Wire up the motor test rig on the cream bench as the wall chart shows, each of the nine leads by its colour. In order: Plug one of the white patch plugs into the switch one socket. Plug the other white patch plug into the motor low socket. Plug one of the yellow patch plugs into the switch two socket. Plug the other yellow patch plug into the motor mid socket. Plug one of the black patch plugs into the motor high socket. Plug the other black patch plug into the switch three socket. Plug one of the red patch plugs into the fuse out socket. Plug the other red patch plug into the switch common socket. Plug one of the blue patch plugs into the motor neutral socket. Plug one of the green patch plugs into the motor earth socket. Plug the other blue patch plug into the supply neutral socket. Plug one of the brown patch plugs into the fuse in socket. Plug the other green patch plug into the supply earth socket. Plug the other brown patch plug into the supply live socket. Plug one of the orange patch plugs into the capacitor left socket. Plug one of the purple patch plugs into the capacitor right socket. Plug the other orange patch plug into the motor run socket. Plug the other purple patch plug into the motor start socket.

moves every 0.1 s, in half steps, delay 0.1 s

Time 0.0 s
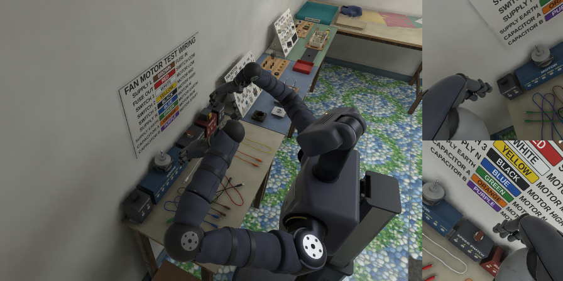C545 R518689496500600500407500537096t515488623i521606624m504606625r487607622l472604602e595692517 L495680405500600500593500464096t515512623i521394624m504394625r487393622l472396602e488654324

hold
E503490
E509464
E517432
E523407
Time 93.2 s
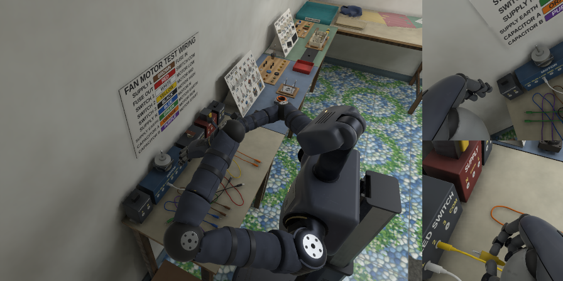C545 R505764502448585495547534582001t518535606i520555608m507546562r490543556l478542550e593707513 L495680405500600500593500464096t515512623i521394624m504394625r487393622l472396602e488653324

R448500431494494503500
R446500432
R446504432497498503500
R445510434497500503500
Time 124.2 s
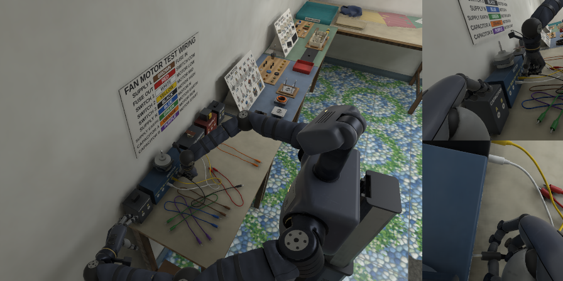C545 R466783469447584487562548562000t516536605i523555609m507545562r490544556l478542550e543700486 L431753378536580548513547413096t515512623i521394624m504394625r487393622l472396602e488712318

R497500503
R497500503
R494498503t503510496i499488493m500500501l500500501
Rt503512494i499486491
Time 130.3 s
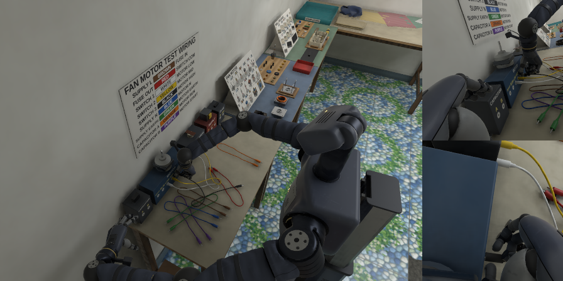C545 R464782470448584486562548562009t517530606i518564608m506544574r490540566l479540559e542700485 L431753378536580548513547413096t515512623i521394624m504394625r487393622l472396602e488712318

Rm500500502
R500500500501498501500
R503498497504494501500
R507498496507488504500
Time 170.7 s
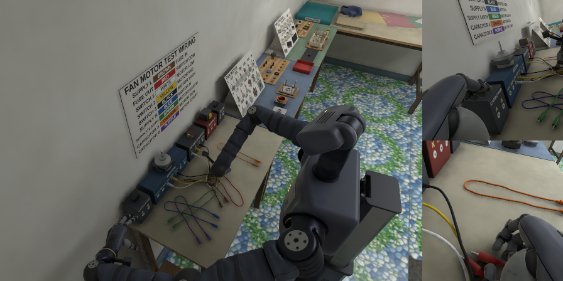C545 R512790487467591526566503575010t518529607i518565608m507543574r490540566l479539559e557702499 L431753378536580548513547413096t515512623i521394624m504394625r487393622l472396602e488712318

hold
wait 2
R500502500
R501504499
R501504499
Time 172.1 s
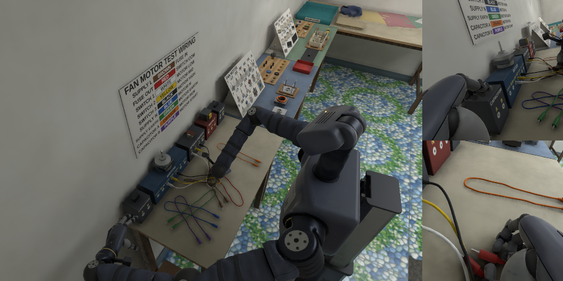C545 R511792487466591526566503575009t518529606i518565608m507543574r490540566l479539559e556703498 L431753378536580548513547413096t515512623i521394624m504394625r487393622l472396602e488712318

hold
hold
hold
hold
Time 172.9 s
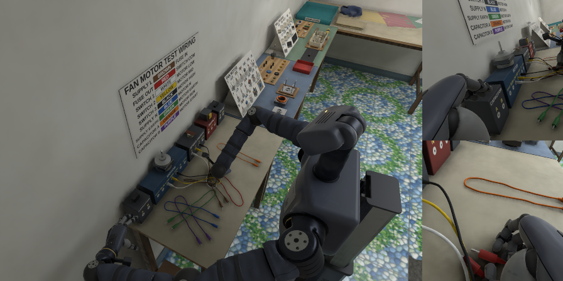C545 R511792487466591526566503575009t517530606i518565608m507543574r490540566l479539559e556703499 L431753378536580548513547413096t515512623i521394624m504394625r487393622l472396602e488712318

Rt500504500i500495500
Ri500495500
Rt500502500i501495500
Rt500502500
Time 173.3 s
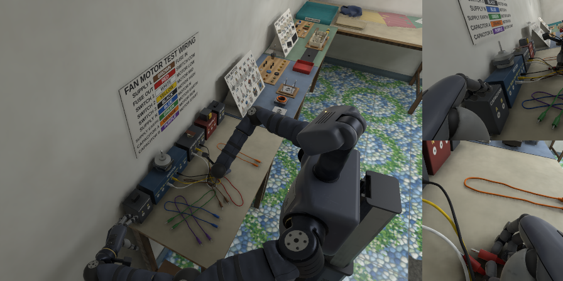C545 R511792487466591526566503575002t518534606i518559608m507543574r490540566l479539559e556703498 L431753378536580548513547413096t515512623i521394624m504394625r487393622l472396602e488712318

Rt500500499i500497498r500500499
R500502500t500504498i501495497m500500497r500500497l500500498
hold
Rt500503499i500497499m500500497r500500497l501500497
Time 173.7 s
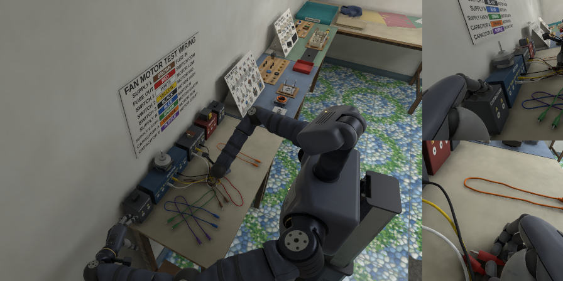C545 R511792487467591526566503575001t518533606i519556608m507543573r490540565l479539559e556703498 L431753378536580548513547413096t515512623i521394624m504394625r487393622l472396602e488712318

Ri500497499m500500497r500500497
R500502500m500500497l500501498
Rr499501498
hold
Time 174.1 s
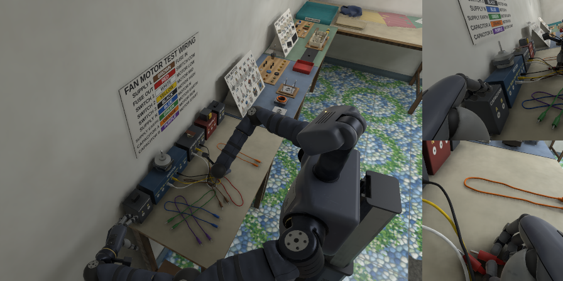C545 R511792487467591526566503575001t518534606i519556608m507544569r491540562l479539556e556703498 L431753378536580548513547413096t515512623i521394624m504394625r487393622l472396602e488712318

hold
Rt500503499i501496498m500500499r500501499l500500499
Rm500501498r500501498
Rt500504499i501495498l500501498
Rm500501498r500501498
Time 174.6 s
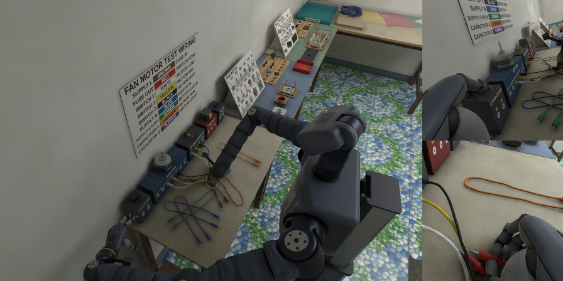C545 R511792487467591526566503575001t518534606i519556608m507544567r490541560l478540554e556703498 L431753378536580548513547413096t515512623i521394624m504394625r487393622l472396602e488712318

hold
Rt500504498m500500498
Rt500507497i501493496m500500499
Rt501510496i502490495r500500499l500500499
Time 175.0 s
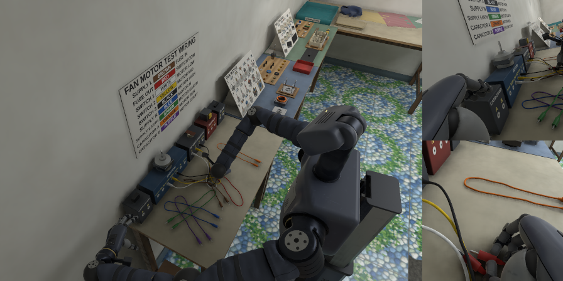C545 R511792487467591526566503575001t518534606i519556608m507545565r490542558l478541553e556703498 L431753378536580548513547413096t515512623i521394624m504394625r487393622l472396602e488712318

R501500501m500500499r500501498
R503494503t501510495l500501499
R503488503i500490494m500500498
R501486501
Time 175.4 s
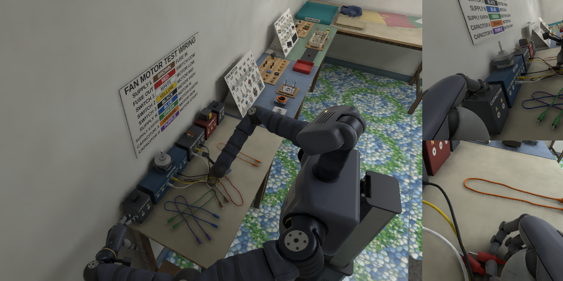C545 R512791487467591526566503575001t518534607i521555609m507545564r490543557l478542552e557703499 L431753378536580548513547413096t515512623i521394624m504394625r487393622l472396602e488712318

R501486501
R504486501
hold
R501496501
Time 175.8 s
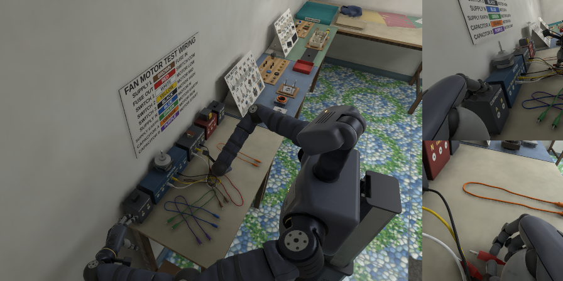C545 R512788488467591526566503575000t518535606i519555609m507545563r490543556l478542552e558701500 L431753378536580548513547413096t515512623i521394624m504394625r487393622l472396602e488712318

hold
hold
R501500501
R505494514499502501500
R514486531496506504500
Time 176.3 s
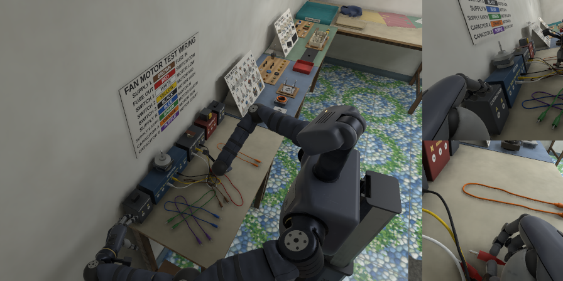C545 R513788488467591526566503575000t518535606i519555608m507545563r490543556l478542552e558701500 L431753378536580548513547413096t515512623i521394624m504394625r487393622l472396602e488712318

R523478553494510506500
R530474568494512506500
R531472576494512506500
R531476576494510506500
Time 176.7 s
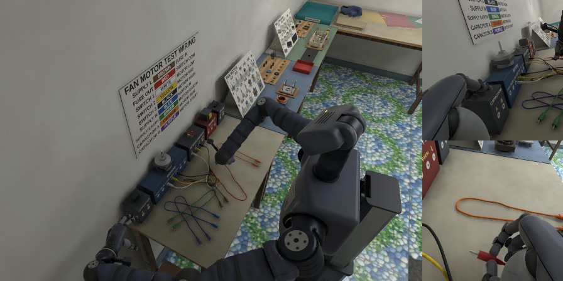C545 R518783501465590525572508569000t518535606i519555608m507545563r490543556l478542552e567697507 L431753378536580548513547413096t515512623i521394624m504394625r487393622l472396602e488712318

R531480578494508506500
R532484580496506504500
R534490581497504506500
R534498581
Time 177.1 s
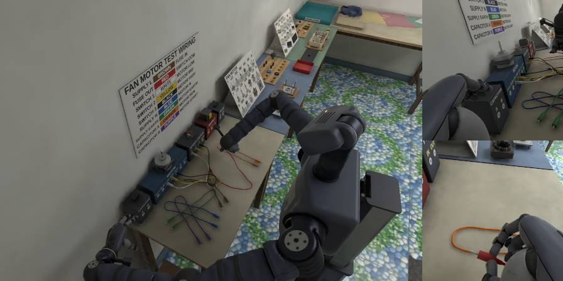C545 R524779518463590523575514565000t518535606i519555608m507545563r490543556l478542552e582692514 L431753378536580548513547413096t515512623i521394624m504394625r487393622l472396602e488712318

R531502581497498503500e552486511
R527502583496498504500
R525500584499498504500
R527500583499496504500
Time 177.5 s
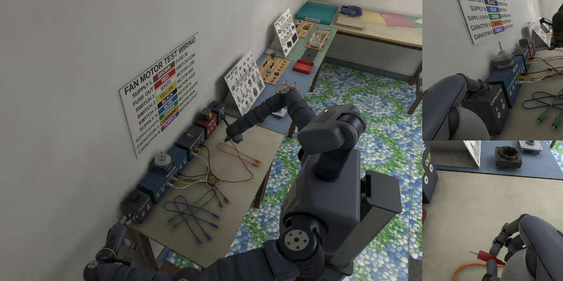C545 R530779536460589521574518565000t518535606i519555608m507545563r490543556l478542552e595689517 L431753378536580548513547413096t515512623i521394624m504394625r487393622l472396602e488711318

R524500582497494503500
R520500584497494503500
R517498584499494501500
R517498584500492503500
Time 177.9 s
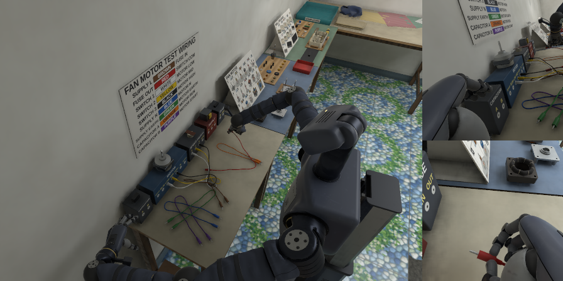C545 R535779555457589517571521568000t518535606i519555608m507545563r490543556l478542552e603689518 L431753378536580548513547413096t515512623i521394624m504394625r487393622l472396602e488712318

R517500584501490501500
R513502585500486500500
R503506584500480500500
R494508578500474500500
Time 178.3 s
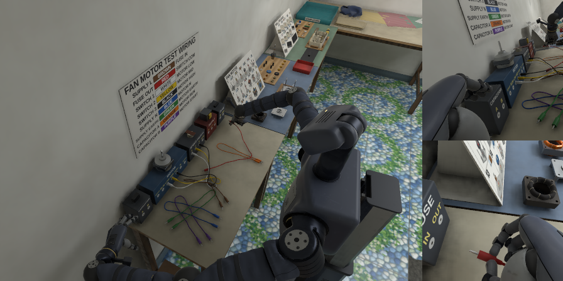C545 R538780573455589513564522574000t518535606i519555608m507545563r490543556l478542552e604690518 L431753378536580548513547413096t515512623i521394624m504394625r487393622l472396602e488711318

R489508566500472500500e468512498
R489508552501476501500
R491506537503484500500
R495504524501490499500
